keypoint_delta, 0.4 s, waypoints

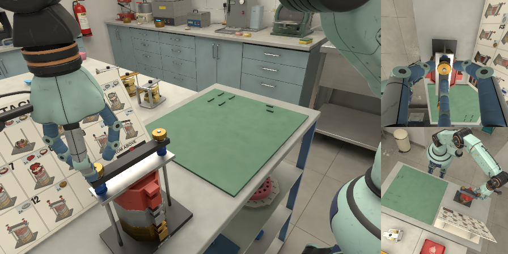R -169 237 286, 0 100 0, -33 0 94, 38, tips 0 -27 147, 23 14 147, -23 13 147. Base. Camera 476, -3 53 84, 100 5 0

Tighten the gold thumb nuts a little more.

R500515500502500495499500504t500500500i500500500m500500500 B500500500
